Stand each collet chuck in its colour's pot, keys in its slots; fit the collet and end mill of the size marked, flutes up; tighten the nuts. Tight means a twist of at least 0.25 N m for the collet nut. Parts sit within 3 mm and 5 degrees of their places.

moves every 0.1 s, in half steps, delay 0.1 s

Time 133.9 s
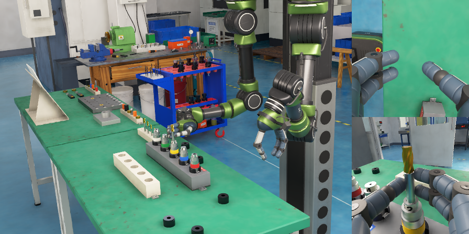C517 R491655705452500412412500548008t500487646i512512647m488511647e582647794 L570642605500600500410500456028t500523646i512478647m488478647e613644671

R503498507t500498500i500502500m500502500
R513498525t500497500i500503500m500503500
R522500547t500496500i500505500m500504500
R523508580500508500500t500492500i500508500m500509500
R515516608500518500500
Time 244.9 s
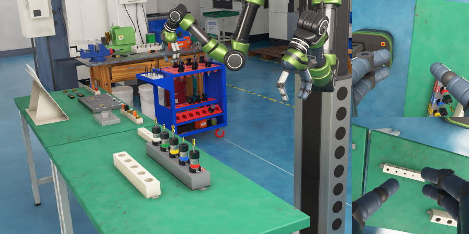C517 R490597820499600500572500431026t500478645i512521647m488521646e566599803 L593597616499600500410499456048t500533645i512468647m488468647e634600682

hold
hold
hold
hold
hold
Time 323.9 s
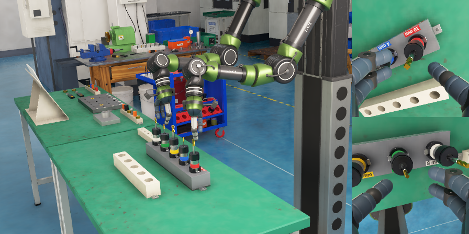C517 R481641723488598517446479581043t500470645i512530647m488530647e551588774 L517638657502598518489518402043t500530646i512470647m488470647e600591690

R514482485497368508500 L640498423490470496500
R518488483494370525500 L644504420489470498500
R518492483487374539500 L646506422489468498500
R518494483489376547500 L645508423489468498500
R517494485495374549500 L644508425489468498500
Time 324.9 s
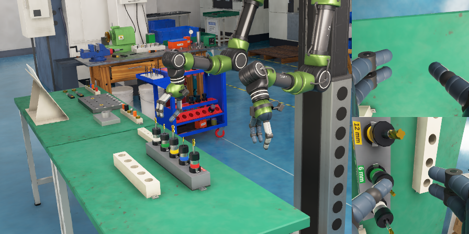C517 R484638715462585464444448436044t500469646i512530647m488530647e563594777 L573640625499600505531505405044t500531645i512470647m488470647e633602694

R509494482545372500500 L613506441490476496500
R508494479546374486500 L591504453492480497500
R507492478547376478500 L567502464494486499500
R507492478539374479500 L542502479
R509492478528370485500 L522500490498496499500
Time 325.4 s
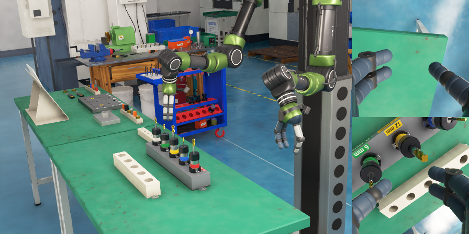C517 R486637710498596473517474405044t500469646i512530647m488530647e554586766 L590641615500600500543500410044t500531645i512470647m488470647e638602696

R510494480516366493500
R512494481508364498500
R512496481503364502500
R510496480501364503500
R511500479499364502500
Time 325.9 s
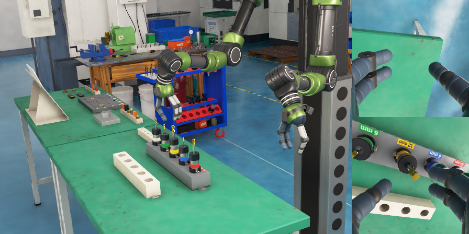C517 R489636706519598490587478455044t500469646i512530647m488530647e555586764 L592641615500600500544500410044t500531645i512470647m488470647e638602696

R508502479499364502500
R507508485499370502500 L499498502
R503518492499382502500
R501546498498418503500
R501574503
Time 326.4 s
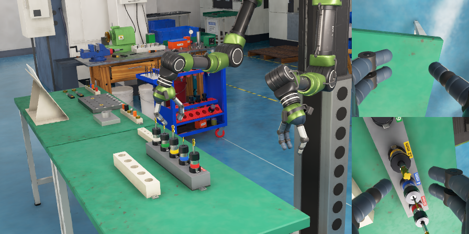C517 R490639703520598508591478535044t500469646i512530647m488530647e557587765 L591641615500600500544500410044t500531645i512470647m488470647e638602696

R501594503499482502500
R501598503
R502586501
R503568502
R502542504
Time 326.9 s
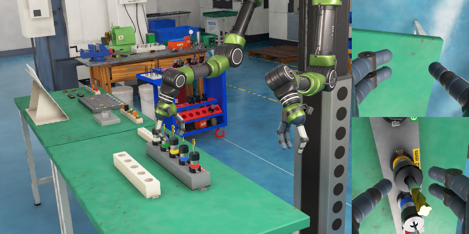C517 R490657702519598509588479542044t500469646i512530647m488530647e556587765 L591641615500600500544500410044t500531645i512470647m488470647e638602696

hold
hold
hold
hold
hold
hold
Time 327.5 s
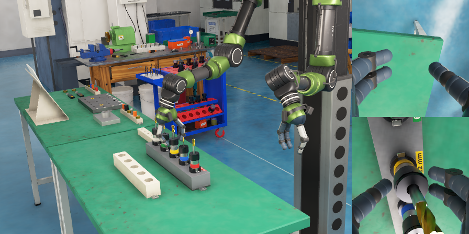C517 R490660703519598509588479542044t500469646i512530647m488530647e556587765 L591641615500600500544500410044t500531645i512470647m488470647e638602696

hold
R501500503
hold
hold
R501498503
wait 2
R501498503t500506500i500495500m500495500
R501496503
Rt500506500i500495500m500495500
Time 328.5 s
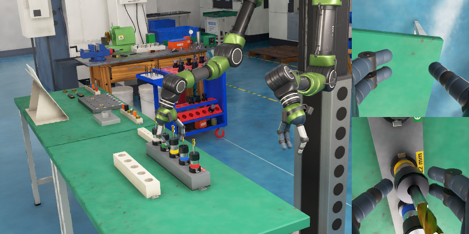C517 R490660703519598509588479542037t500472646i512527647m488527647e556587765 L591641615500600500544500410044t500531645i512470647m488470647e638602696

Rt500501500i500495500m500495500
Rt500502499i500499500m500499500
R501498503500508500500t500507498i500496499m500496499
R501498506500548500500t500513496i500493497m500492497
R500498507500596500500t500515495i500490497m500489497
R502498508500632500500
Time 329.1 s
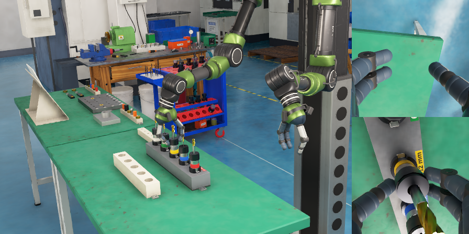C517 R490660703521598505595479523033t500474645i512524646m488524647e556586764 L591641615500600500544500410044t500531645i512470647m488470647e638602696

R502498508500648500500m500490497
R505498508500654500500
R505496508502658501500
R505496508502658501500
R506498506503658499500
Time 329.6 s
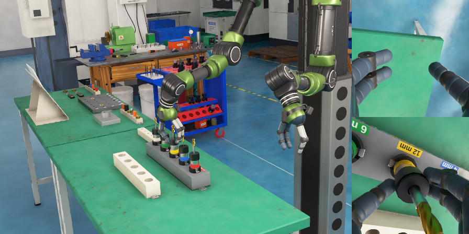C517 R490660704515598484568478430032t500475645i512524646m488524647e553583761 L591641615500600500544500410044t500531645i512470647m488470647e638602696

R506496506503658499500
R507496504503658499500
R505496503501658498500
R505496503501658498500
R506496501500658496500
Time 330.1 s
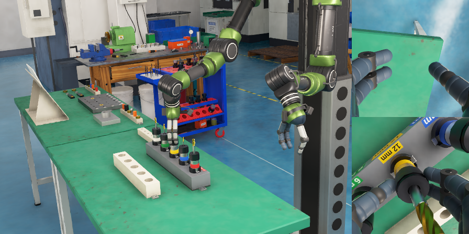C517 R491660704492598479469478407032t500475645i512524646m488524647e549579757 L592641615500600500544500410044t500531645i512470647m488470647e638602696

R504496500500658496500
R504496500499658497500
R503496499499658497500
R503496499499658497500
R501496498497660498500
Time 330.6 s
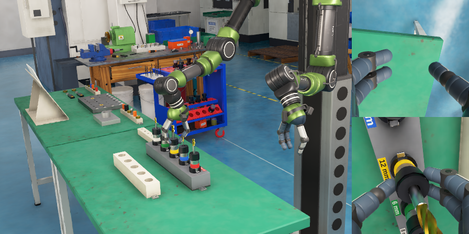C517 R491660703478598497404478484032t500475645i512524646m488524647e547578759 L592641615500600500544500410044t500531645i512470647m488470647e638602696

R501496498497660498500
R499498497497660498500
R498498499497658498500
R498498499497658501500
R497496501497658501500
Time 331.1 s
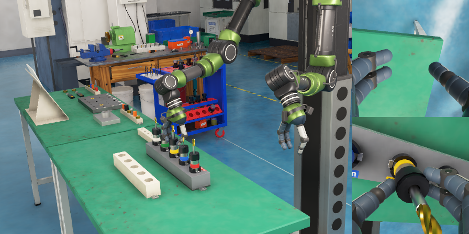C517 R490660703488598518441478578032t500475645i512524646m488524647e550583763 L591641615500600500544500410044t500531645i512470647m488470647e638602696

R497498501497660501500
R496498502497660501500
R496498502496650502500
R497498501498610503500
hold
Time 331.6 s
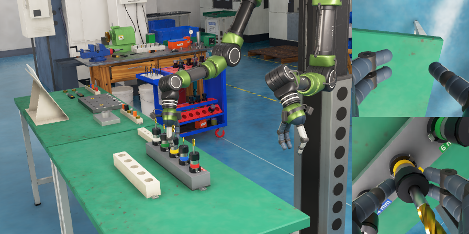C517 R490660703509598519536479591032t500475645i512524646m488524647e555586766 L591641615500600500544500410044t500531645i512470647m488470647e638602696

hold
R501496503499510502500
hold
hold
hold
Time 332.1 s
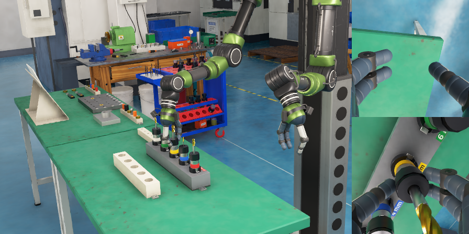C517 R490660703510598518547480586032t500475645i512524646m488524647e555587766 L591641615500600500544500410044t500531645i512470647m488470647e638602696

Rt500510498i500493498m500492498
R503494502500490500500t500503499i500498499m500497499
R505494503500450500500t500499500i500501500m500501500
R506494501500406500500t500498500i500502500m500502500
R508496503500370500500t500497500i500503500m500504500
R508498503500352500500t500497500i500504500m500504500
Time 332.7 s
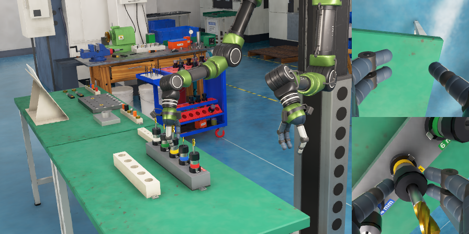C517 R490660703502598521510479597038t500471645i512525646m488526647e554586766 L591641615500600500544500410044t500531645i512470647m488470647e638602696

R506500501498346499500
R505498503498344499500
R505496503498342499500
R505498503498342499500i500501500m500501500
R505496503498342499500i500501500
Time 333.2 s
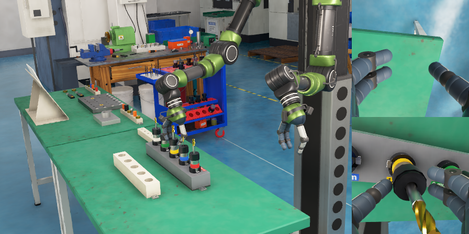C517 R490660703481598512419478554043t500469645i512529646m488529647e550582762 L591641615500600500544500410044t500531645i512470647m488470647e638602696

R506498506499342497500
R503496507499344497500i500501500
R503498507501344498500
R503496507501344498500
R503498507503342499500
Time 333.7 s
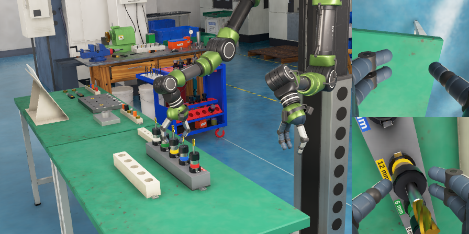C517 R490660703481597489414478454043t500469645i512530646m488530647e547578758 L591641615500600500544500410044t500531645i512470647m488470647e638602696

R501498506503342499500
R500498507503342499500
R499496506503344499500
R499498506502344501500
R498498503502342501500
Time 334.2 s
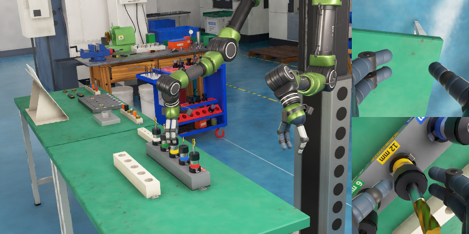C517 R490660703500597478501478403043t500469645i512530646m488530647e549579758 L591641615500600500544500410044t500531645i512470647m488470647e638602696

R498498503502342501500
R496496502501342503500
R498498503501342503500
R499498502501342503500
R500498500501344503500
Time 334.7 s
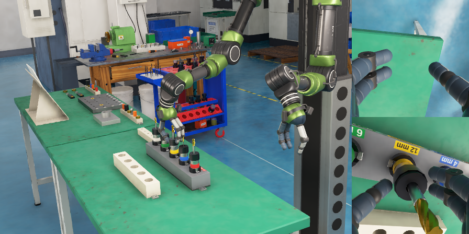C517 R490660703520597490587477456043t500469645i512530646m488530647e554584761 L591641615500600500544500410044t500531645i512470647m488470647e638602696

R498498499500344504500
R498498499498352503500
R497498501497392505500
R497498501498438503500
hold
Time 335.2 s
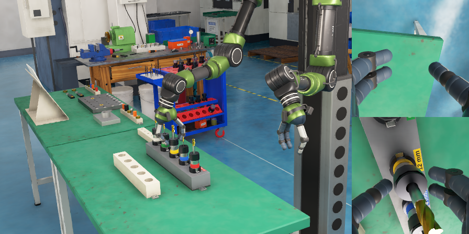C517 R490660703519598508590479539043t500469645i512530646m488530647e556587765 L591641615500600500544500410044t500531645i512470647m488470647e638602696

hold
hold
hold
R502502504t500504500i500496500m500496500
R502504504t500505500i500495500m500495500
Rm500495500
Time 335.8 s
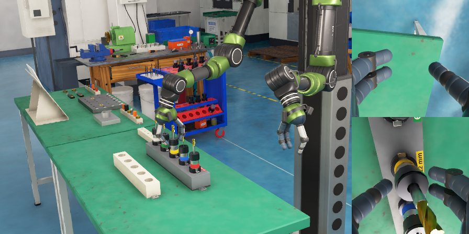C517 R490660703519598509588479542040t500471645i512528646m488528647e556587765 L591641615500600500544500410044t500531645i512470647m488470647e638602696

R501502503t500501500i500495500m500495500
Rt500499500i500495500m500499500
R501500503500508500500t500502500i500499500m500498500
R501500506500548500500t500508498i500496499m500495498
R501498506500594500500t500513497i500493498m500491498
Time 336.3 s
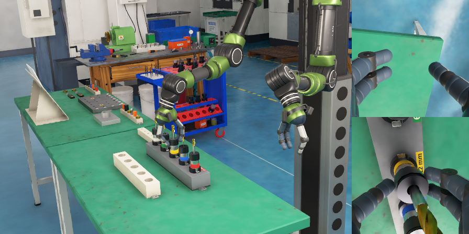C517 R490660703520598507591479536035t500473645i512524647m488525647e556586765 L592641615500600500544500410044t500531645i512470647m488470647e638602696

R501498506500630500500t500510497i500494498m500492498
R502498508500648500500t500510497i500494498m500491497
R503498507502654501500t500511497i500493498m500490497
R503498507502658501500t500512497m500489497
R503498507502658501500t500513496i500492498
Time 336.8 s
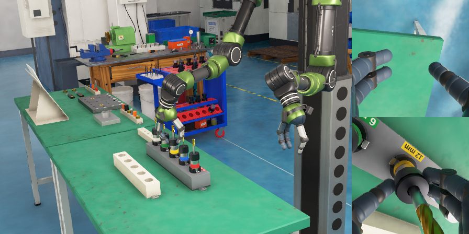C517 R490661704518598487581478446033t500474645i512523646m488525647e554584761 L591641615500600500544500410044t500531645i512470647m488470647e638602696

R503498507502658501500
R504498505503658499500
R504496505501658498500
R505496503501658498500
R505496503502658497500
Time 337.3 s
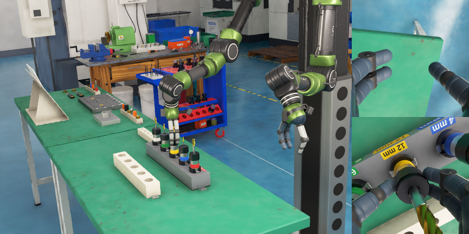C517 R490661704497598478490478403032t500475645i512523646m488525647e550579758 L592641615500600500544500410044t500531645i512470647m488470647e638602696

R505496503500658496500
R506498501499658497500
R504498500499658497500
R504498500499658497500
R503496499498658496500
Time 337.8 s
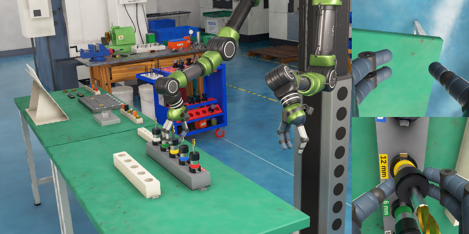C517 R491661703479598493409478464032t500475645i512523646m488525647e547578758 L592641615500600500544500410044t500531645i512470647m488470647e638602696

R503496499497658498500
R501498498497658498500
R501498498497660498500
R498498499497660498500
R498498499496660500500
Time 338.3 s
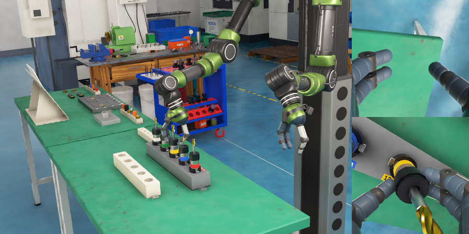C517 R490661703484598515426478563032t500475645i512523646m488525647e549582762 L591641615500600500544500410044t500531645i512470647m488470647e638602696

R497498501497658501500
R497498501497658501500
R496498502497658501500
R498498503496650502500
R499498502496610502500
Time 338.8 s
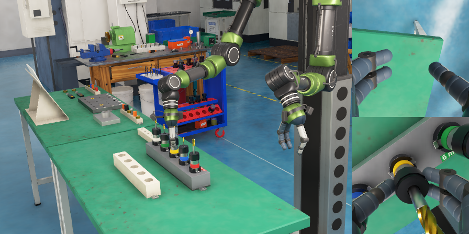C517 R490661703506598521521478595032t500474645i512523646m488524647e554586765 L591641615500600500544500410044t500531645i512470647m488470647e638602696

hold
hold
hold
hold
hold
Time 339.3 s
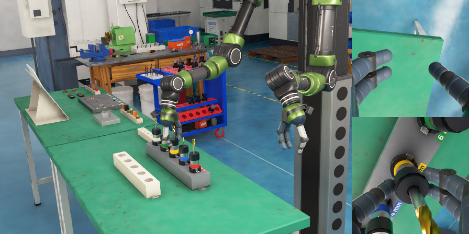C517 R490661703510598518546479586032t500474645i512523646m488524647e555587766 L591641615500600500544500410044t500531645i512470647m488470647e638602696

R502496501t500509498i500494498m500492498
R503494502500492500500t500503499i500498499m500497499
R503494502500452500500t500499500i500501500m500501500
R506494501502406501500t500498500i500502500m500502500
R506496501500370500500t500498500i500503500m500504500
R508498503500352500500t500498500i500503500m500504500
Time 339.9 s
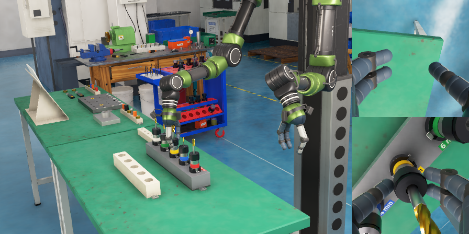C517 R490660703502598522509478597038t500471645i512525646m488526647e554586765 L591641615500600500544500410044t500531645i512470647m488470647e638602696

R506498501498346499500
R505498503497344501500
R505498503497342498500i500501500
R505498503498342499500i500503500m500501500
R504496505499342497500t500501500
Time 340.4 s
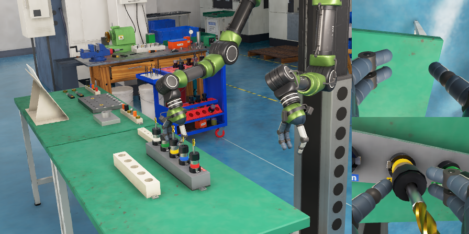C517 R490660703481598512419478554042t500469645i512528646m488529647e550582762 L591641615500600500544500410044t500531645i512470647m488470647e638602696

R506498506499344497500
R503496507501344498500t500500501
R503498507501344498500
R503496507501342498500t500499500
R503498507501342498500
